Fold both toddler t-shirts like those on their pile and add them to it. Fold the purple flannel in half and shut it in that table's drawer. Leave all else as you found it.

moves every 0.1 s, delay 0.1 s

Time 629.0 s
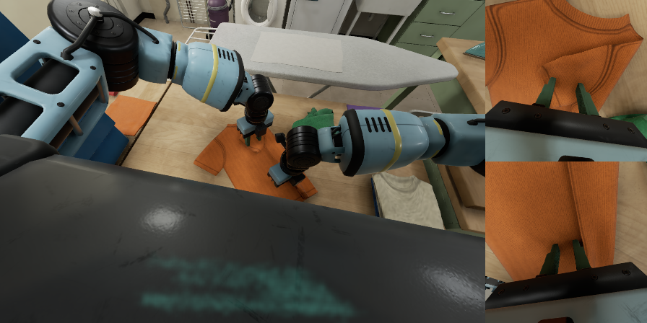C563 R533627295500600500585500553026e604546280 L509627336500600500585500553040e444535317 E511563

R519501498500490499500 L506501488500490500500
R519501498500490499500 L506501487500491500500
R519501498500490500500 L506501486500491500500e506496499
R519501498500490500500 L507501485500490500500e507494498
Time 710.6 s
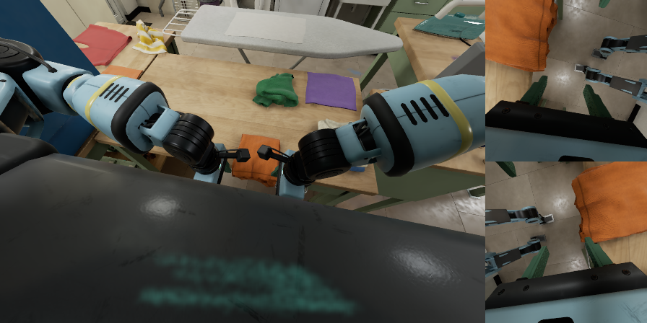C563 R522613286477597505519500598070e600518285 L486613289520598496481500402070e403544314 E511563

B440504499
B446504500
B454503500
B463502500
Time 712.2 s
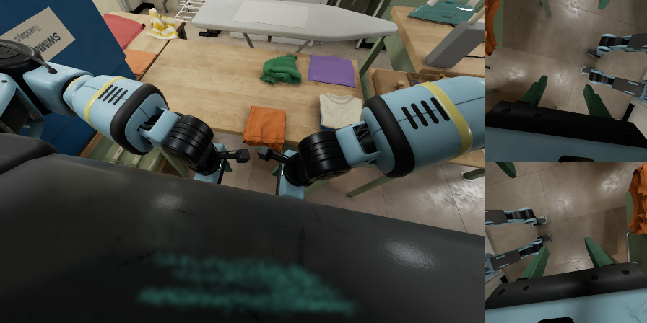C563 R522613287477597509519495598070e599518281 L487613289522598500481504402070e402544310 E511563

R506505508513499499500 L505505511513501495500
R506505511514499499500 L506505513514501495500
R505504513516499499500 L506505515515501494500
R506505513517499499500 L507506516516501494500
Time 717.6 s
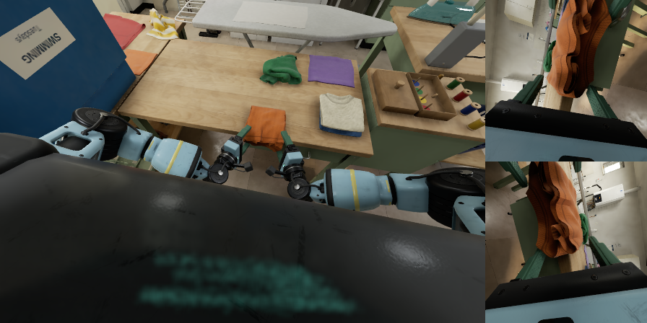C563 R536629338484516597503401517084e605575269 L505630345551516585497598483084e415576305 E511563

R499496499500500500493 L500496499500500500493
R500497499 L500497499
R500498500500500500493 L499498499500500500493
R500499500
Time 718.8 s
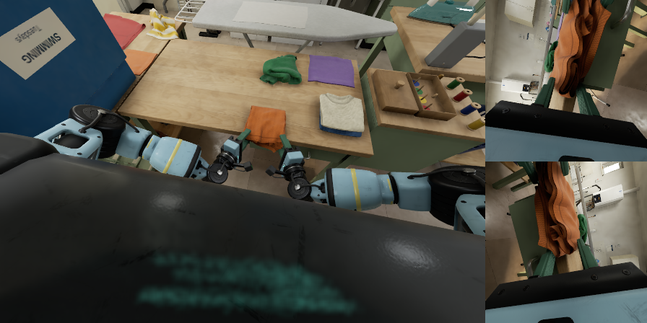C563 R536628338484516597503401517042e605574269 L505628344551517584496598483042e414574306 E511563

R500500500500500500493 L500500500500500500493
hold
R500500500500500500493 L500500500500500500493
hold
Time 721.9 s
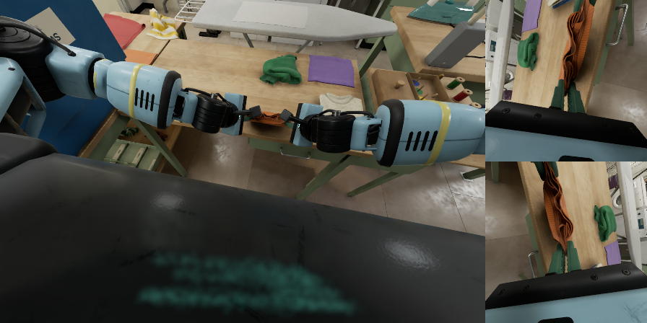C563 R537603342479567571513430570006e613535274 L505603348546568558486570429008e409536313 E511563

R500478500484500503500 L501478500484500503500
R500477500484500503500 L500477500484500503500
R500477500484501503500 L500478499484500503500e506470496
R499478499484501503500 L500478499484500503500
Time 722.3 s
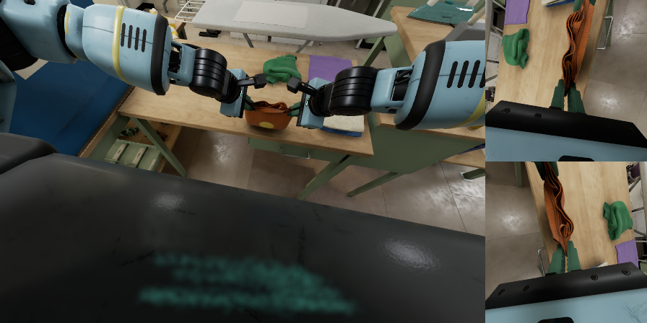C563 R537593342475581554516449584006e611520274 L505593348543581541483551416008e411522313 E511563

R499478499485500503500 L500477499485499504500
R498477495486500503500e496489500 L500476495486500503500
R497477489487500503500e497489498 L499477489487500502500e501495500
R496477481488500502500 L496478481487500502500
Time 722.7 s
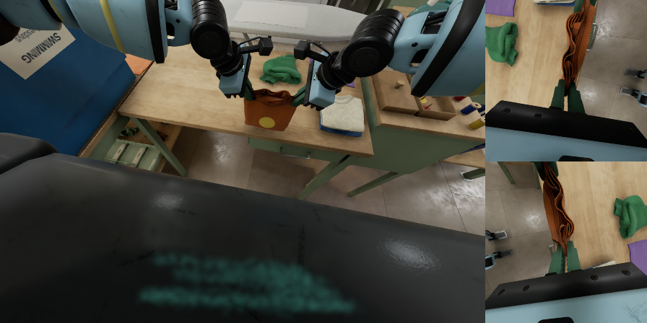C563 R537583341472589535518469593006e609514274 L505584347539590522482531407008e413514312 E511563

R495481473488500502500e501498498 L493481473488500503500e495492496
R493483471490500502500e504493493 L493482471490500502500e492488494
R493490469491500502500e504492493 L493489471491500502500
R494495469493500502500e506494492 L493494470493500501500
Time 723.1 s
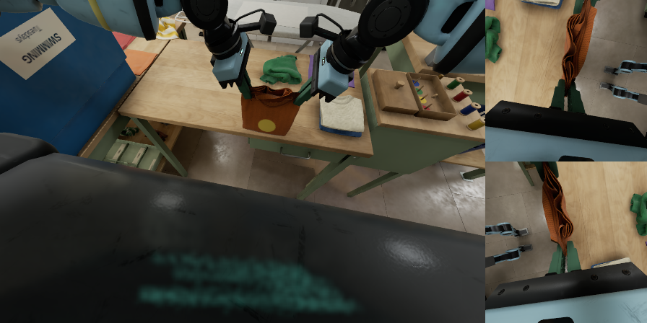C563 R535574331469593520519486597006e609511271 L503574337536593506481514403008e411511310 E512563

R494497468494500501500e508495491 L494497468494500501500
R494498467495500501500e506495492 L493499467495500501500
R494498467495500501500e505496493 L493499467495500501500
R495500470495499501500e505496493 L494500471495500501500
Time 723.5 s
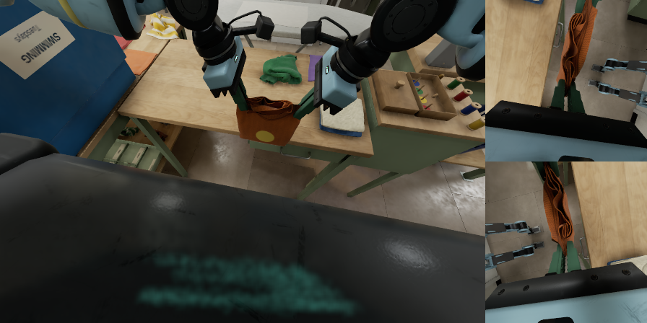C563 R532572317467594512519494598006e612508268 L500572323534594498481505402008e407508307 E511563

R495500477e504498495 L495500478
R497500487498500500500e502500498 L497501487498500501500
hold
R500500500
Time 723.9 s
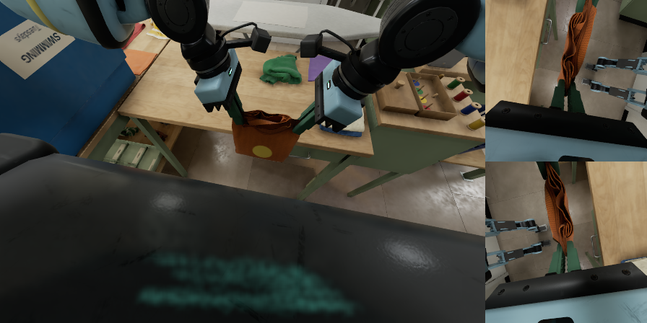C563 R530572307467594507519499598006e614507266 L498572314533594494481500402008e405507306 E511563

hold
hold
hold
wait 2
B502499500
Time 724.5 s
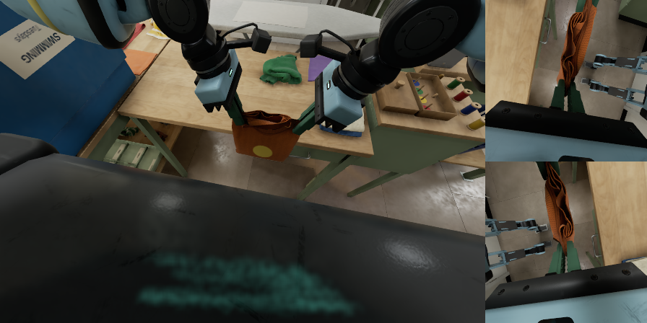C563 R530572307467594507519499598006e614507266 L498572314533594494481500402008e405507306 E511563

B505495500
B510490500
B516484500
B522479500
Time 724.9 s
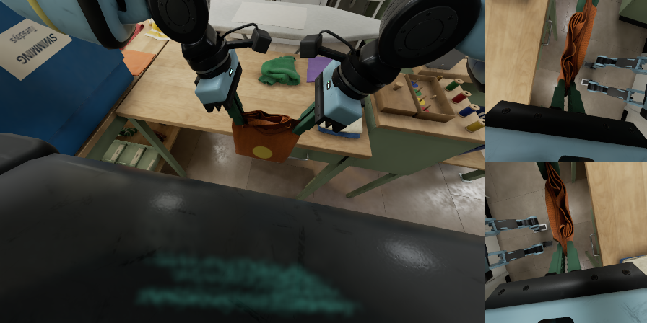C563 R530572307467594507519499598006e613507265 L498572314533594494481500402008e404507306 E512563

B526475499
L501500501 B530471499
B533468499
B535466500
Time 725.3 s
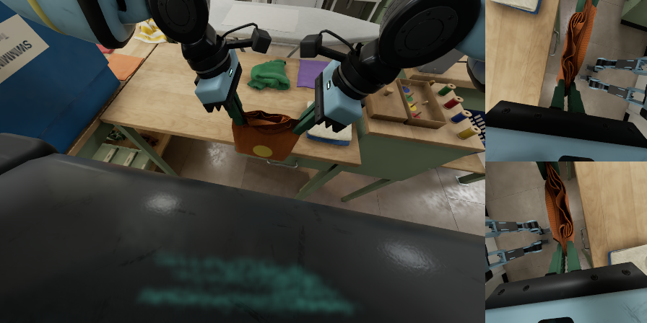C563 R530572307467594507519499598006e612507264 L498572314533594494481500402008e403507305 E512563

B536464500
B537464500
B537464499
B535466499
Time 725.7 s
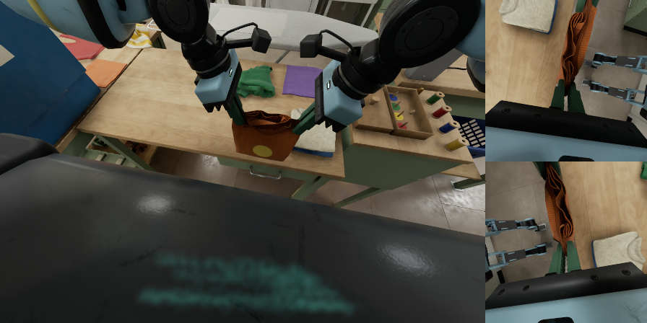C563 R530572307467594507519499598006e612507264 L498572314533594494481500402008e403507304 E511563

B534467499
B531470500
B527473500
B523477500
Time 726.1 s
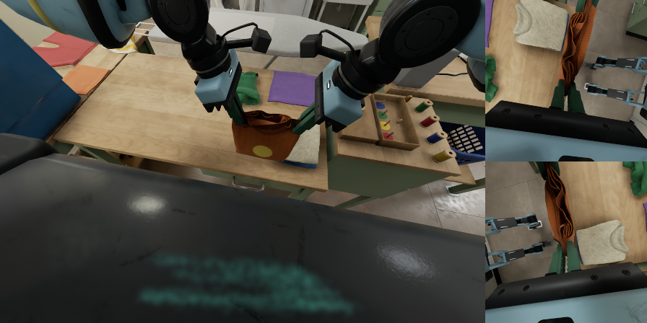C563 R530572307467594507519500598006e612507264 L498572313533594494481500402008e403507304 E511563

B519482500
B514487500
B507493499
hold
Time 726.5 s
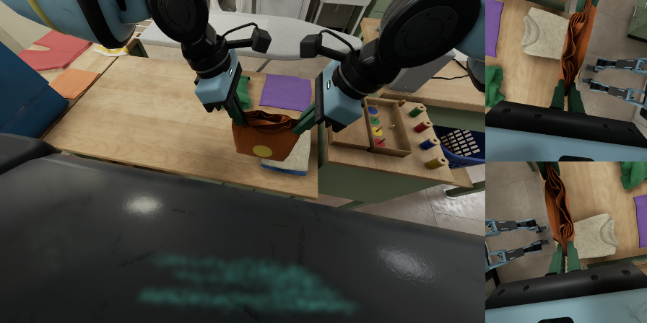C563 R530572307467594507519500598006e613507265 L498572313533594494481500402008e404507305 E511563

B500499500
B501499501
B502498500
B503497500
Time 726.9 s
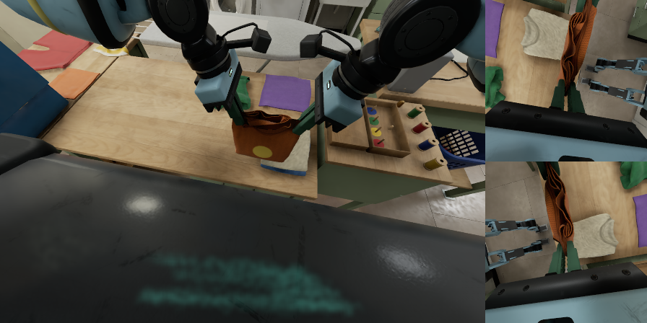C563 R530572307467594507519499598006e614507266 L498572314533594494481500402008e405507306 E512563

B504497500
B504496500
B504496500
B505495500
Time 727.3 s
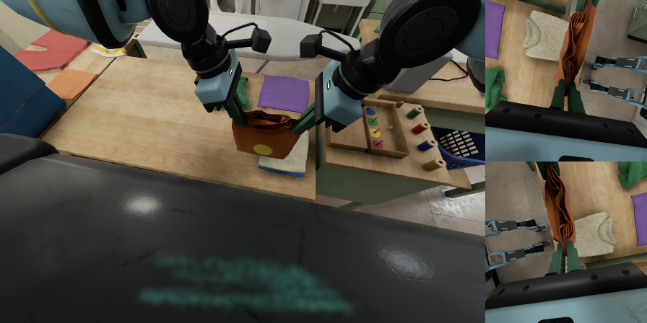C563 R530572307467594507519499598006e614507265 L498572314533594494481500402008e405507306 E512563

B506495500
B506494500
B506494500
B506494500
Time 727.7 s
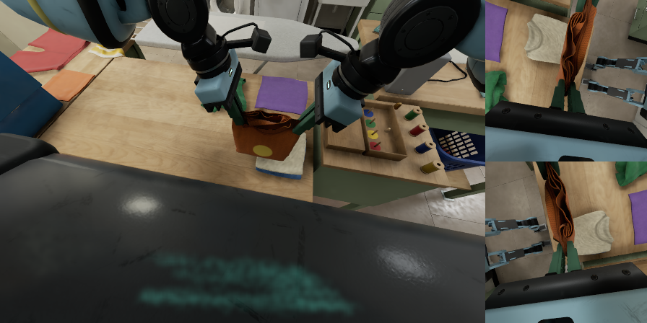C563 R530572307467594507519499598006e614507265 L498572313533594494481500402008e405507305 E511563

B507493500
B507493500
B507493499
B508493499
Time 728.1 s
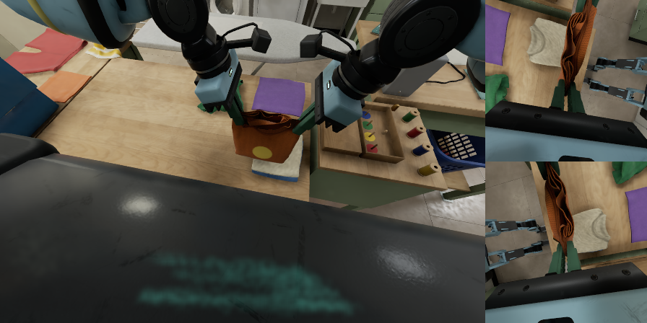C563 R530572307467594507519499598006e613507265 L498572313533594494481500402008e404507305 E511563

B508492500
B508492500
B508493500
B507493500
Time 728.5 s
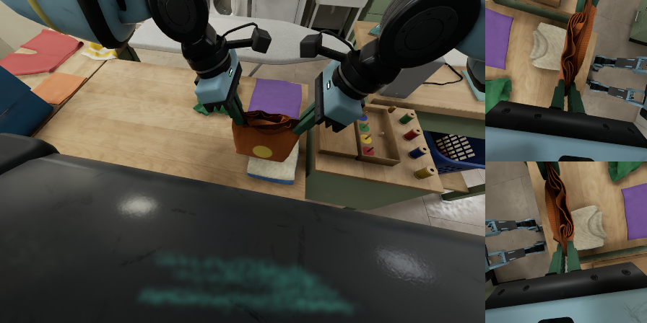C563 R530572307467594507519499598006e613507265 L498572314533594494481500402008e404507305 E511563

B507493500
B507493500
B507493500
B507493500
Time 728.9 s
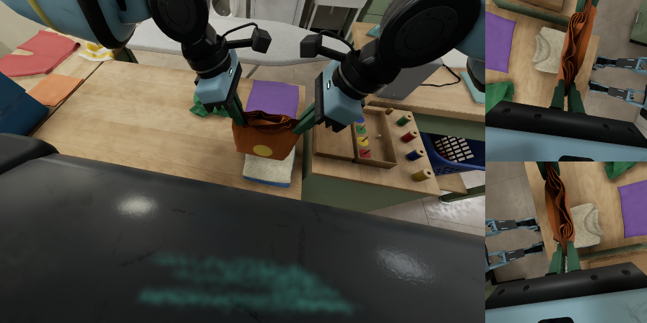C563 R530572307467594507519499598006e613507265 L498572314533594494481500402008e404507306 E511563

B507494500
B506494500
B505495500
B505495500
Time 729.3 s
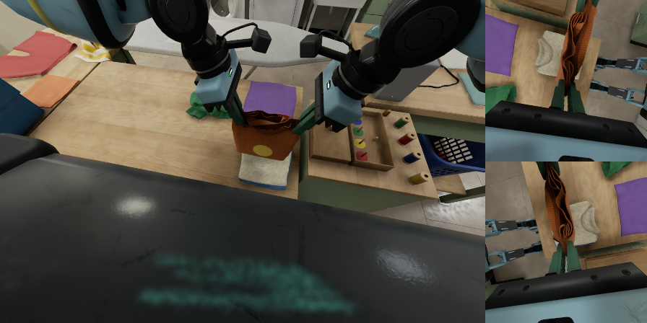C563 R530572307467594507519499598006e614507265 L498572313533594494481500402008e405507305 E511563

B505496500
B504496500
B503497500
B502497500
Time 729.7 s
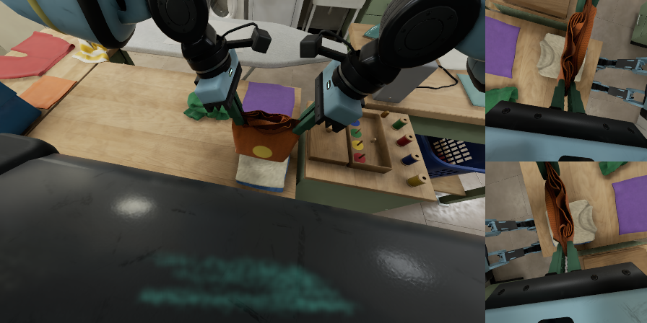C563 R530572307467594507519499598006e614507265 L498572313533594494481500402008e405507306 E511563

B502498500
hold
hold
hold
